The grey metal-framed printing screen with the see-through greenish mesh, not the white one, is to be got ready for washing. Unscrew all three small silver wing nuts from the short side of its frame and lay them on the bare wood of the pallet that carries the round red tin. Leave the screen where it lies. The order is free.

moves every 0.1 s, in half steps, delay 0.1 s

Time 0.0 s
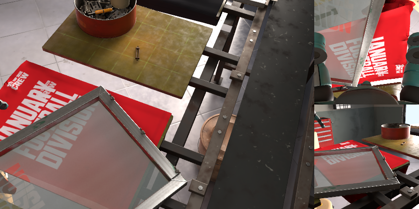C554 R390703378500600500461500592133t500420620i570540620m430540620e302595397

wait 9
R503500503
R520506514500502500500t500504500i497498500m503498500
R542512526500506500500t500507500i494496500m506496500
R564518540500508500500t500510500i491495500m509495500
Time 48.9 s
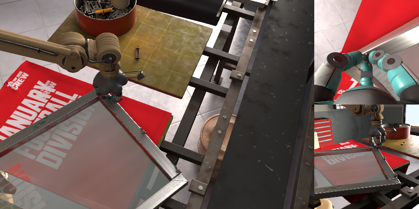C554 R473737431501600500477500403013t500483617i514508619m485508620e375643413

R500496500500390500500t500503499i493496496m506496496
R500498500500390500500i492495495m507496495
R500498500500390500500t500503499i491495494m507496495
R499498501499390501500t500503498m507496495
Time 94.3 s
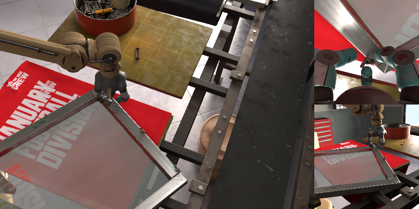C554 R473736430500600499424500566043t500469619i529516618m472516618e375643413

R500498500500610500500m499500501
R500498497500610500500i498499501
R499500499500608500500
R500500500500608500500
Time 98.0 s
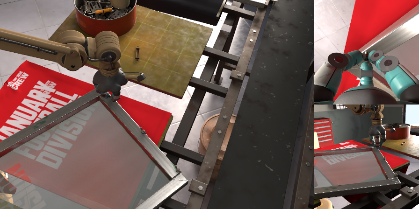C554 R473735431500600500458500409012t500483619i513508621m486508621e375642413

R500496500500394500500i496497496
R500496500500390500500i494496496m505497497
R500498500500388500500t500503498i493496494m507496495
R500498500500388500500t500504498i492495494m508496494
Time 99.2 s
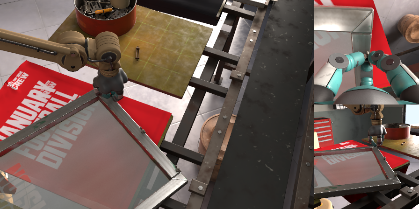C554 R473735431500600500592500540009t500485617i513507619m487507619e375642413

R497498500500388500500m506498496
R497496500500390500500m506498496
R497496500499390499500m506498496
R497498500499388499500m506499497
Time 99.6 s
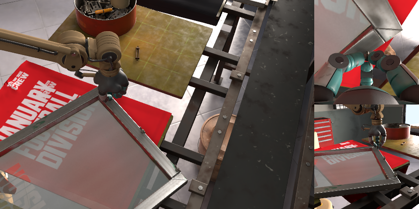C554 R473735431500600500543500590008t500485617i512507619m487507619e375642413

R499498499499388501500t501501499i494496496m503500499
R499500499499390501500t500499501i500500501
R499500499499390499500t500499500i500500501m504498498
R499500499499390499500t500501500i499500500m505497497
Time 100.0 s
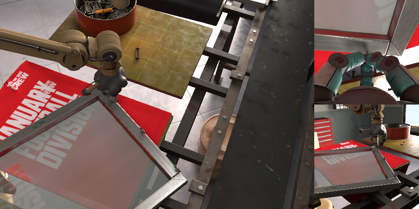C554 R473734431500600500455500589007t500484617i509505617m486508620e375642413

R499502499500388500500t500502499i498499499m506496496
R499502499500388500500t500503498i497498498m507496495
R500502497500390500500t500503498i496498498m508495495
R499502496500398500500t500504497m509495494
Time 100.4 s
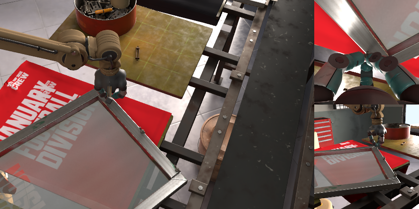C554 R473734431500600500404500528006t500485617i509505617m487508620e375642413

R499502496500434500500
Ri496498497
R501502496501496499500t500503498
hold
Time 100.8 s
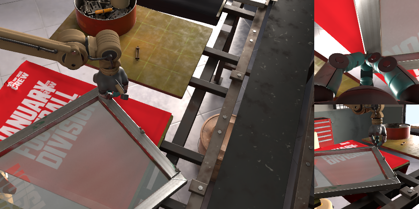C554 R473734431500600500400500499005t500485617i508505618m487507620e375642413

hold
Ri497498498m507496496
R499504496t500501499i499499499m503499498
Rt500499500i501500499m499500499
R500506494500502500500i503502498m498501497
Rt500499500
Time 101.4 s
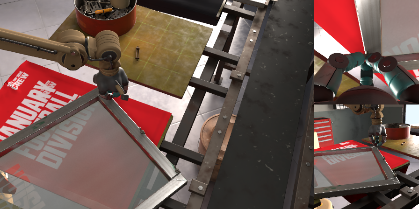C554 R473735431500600500400500499007t500484617i509505617m487508620e375642413

R500504494499510499500t500498500m498501498
R500504494500546500500t500496500i504502499m497502499
R499502496500586500500t500491501i509505501m492504500
R500500497500608500500t500485502i516509503m487508501
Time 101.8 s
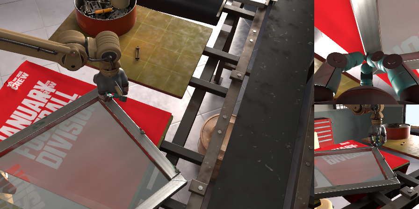C554 R473735430500600500402500520012t500482617i511507615m484509617e375642413

R499500499500612500500t500482502i516509504m486508502
R500500500500610500500t500489502m491505502
R500500500500610500500t500496501
R499498501501610499500t500501501
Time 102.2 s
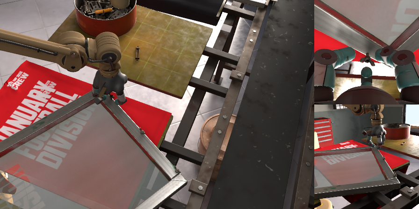C554 R473735430500600500447500585044t500465619i526515618m472516619e375642413

R499498501501610499500i501501501
R500498500500608500500
R500500500500608500500
R500500500500610500500
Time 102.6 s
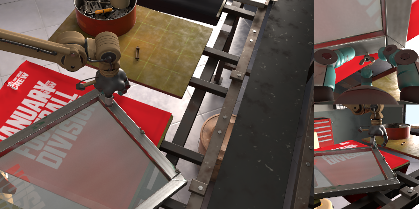C554 R473735430500600500525500597045t500467620i528516619m472516619e375642413

R499498499500610500500
R499498499500610500500
R499500499501608499500
R500500500501608499500
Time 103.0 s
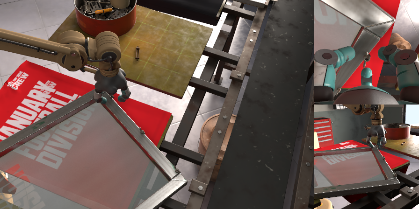C554 R473735430500600499582500557045t500467620i528516620m472516619e375642413

R500498500501610499500
R500498500501610501500
R499500499501610501500
R499500499500610500500
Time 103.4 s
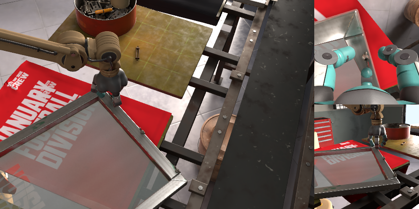C554 R473735430500600500596500471045t500467620i528516620m472516619e375642413

R500500500500610497500
R500498500501610499500
R500498500500610500500
R499500499500610500500
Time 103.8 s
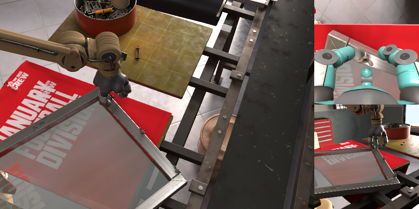C554 R473735430500600500545500411045t500467620i528516620m472516619e375642413

R499500501500608500500
R499498501501608499500
R500498500501602499500
R499500499500564500500
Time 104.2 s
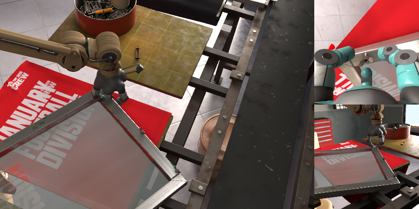C554 R473735430501600500468500405045t500467620i528516620m472516619e375642413

R499500499500524500500
R500500500500504500500
R500498500
Rt500502500i499499500m501500500
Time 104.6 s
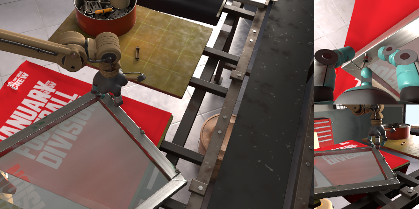C554 R473735430500600500450500413045t500467620i528516620m472516619e375642413

R499498501500504500500t500506500i496497500m504498500
R497498500500510500500t500509500i493496500m507496500
R499498499500512500500t500511500i490494500m509495500
R500498500500512500500i489494503m511494503
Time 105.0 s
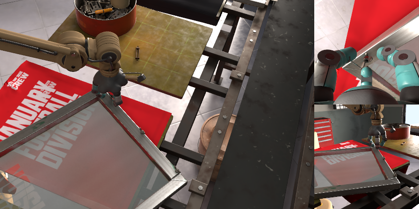C554 R473735430500600500446500416035t500473620i525514620m475514620e375642413

R500498500500510500500t500506499i493496502m508495503
R499498501500510500500t500504499i494496501
R500498500500512500500t500501499i494497498m506497499
R500498500500512500500t500503498i492495495m507496496
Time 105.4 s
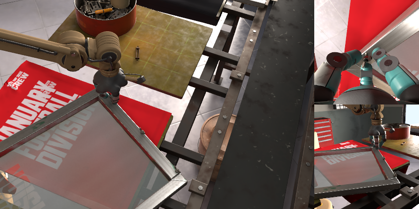C554 R473735430500600500439500420019t500481619i518510624m482510623e375642413

R500498500500512500500t500505497i489494493m510494493
R499498501500504500500t500507497i487493492m512493492
R499498501500464500500t500506497i490494493m510494493
R499498501500420500500t500498503i507504504m497502503
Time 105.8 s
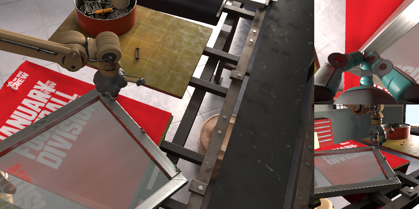C554 R473735430500600500437500422003t500485617i508505619m490506619e375642413

R500500503500396500500t500496503i509505505
R500502503500392500500t500495504i511506506m494503504
R500502500500392500500t500495503i509505504
R500500500500392500500
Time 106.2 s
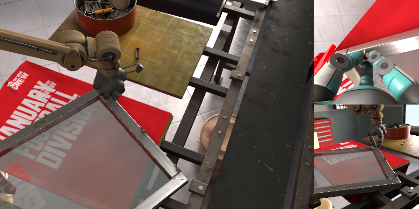C554 R473735431500600500505500400013t500482620i515508623m486508622e375642413

R500500500500394500500t500498501i504503502
R500500500500394500500t500499500
R500498500499394501500t500501499i502501501
R499498501499394501500t500502499
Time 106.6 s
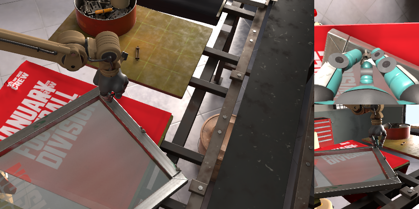C554 R473735430500600500574500433019t500480621i519511624m485509623e375642413

R499498501500394500500t500502499i498499499
R497498500500394500500i497498499
R499498499500394500500i496498498
R499498499500394500500t500501499i495497498
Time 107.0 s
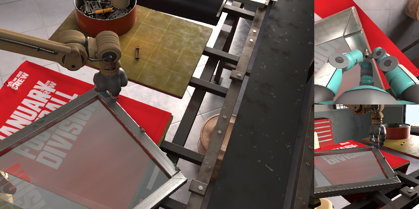C554 R473735431500600500600500494018t500481620i520511625m485509623e375642413

R499498499500394500500i494496497
R499498499500394500500i493496497
R499498499499394501500i492496496
R499498499499394501500i492496496
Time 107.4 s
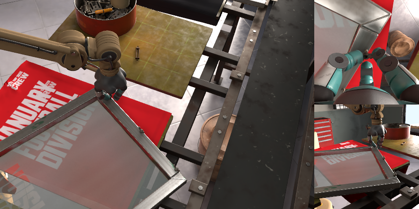C554 R473735431500600500575500566017t500482619i519511624m485509623e375642413

R499498499500394500500t500501500i492495495
R500498497500394500500i492495495
R500496497500394500500
R499498499500394500500i492495495
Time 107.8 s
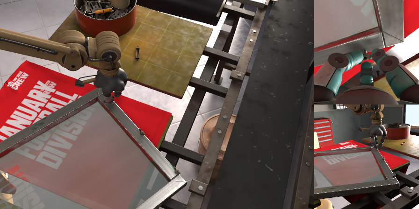C554 R473735431500600500507500600016t500482620i517510623m485509623e375642413

R499498499500394500500i491495494
R499498499500392500500i490494493
R500498500500394500500t500502499i488493492
R500498500500394500500i487493491
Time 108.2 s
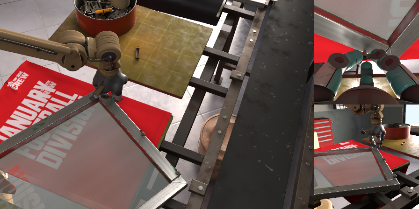C554 R473735430500600500428500569014t500481620i514508621m485509623e375642413

R500498500500394500500i489494492
R500498500500400500500i489494491
R501500501500436500500
hold
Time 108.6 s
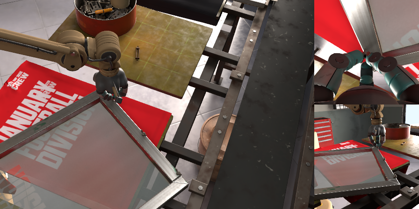C554 R473734430500600500400500510009t500481620i507504617m485509623e375642413

Ri493496494
Rt500502498
Rt500500498i493496496
Rt500496498i501500500m494503497
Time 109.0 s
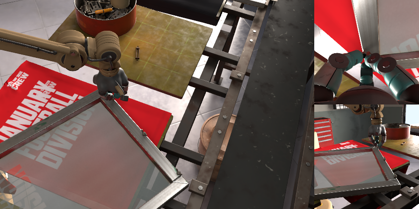C554 R473734430500600500400500499008t500482620i507504617m485509623e375642413

R500502503t500491499i506503502m491505497
Rt500486499i512507503m487508499
Rt500488501i517510504m487507499
R501502501i519511504
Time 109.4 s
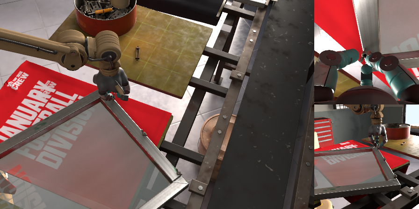C554 R473734431500600500400500499023t500472618i511506617m478512620e375642413

R500502500500508500500t500497501i517510501
R499500501500544500500i510506500
R499500501500584500500t500500501
R500500500500606500500i502501500
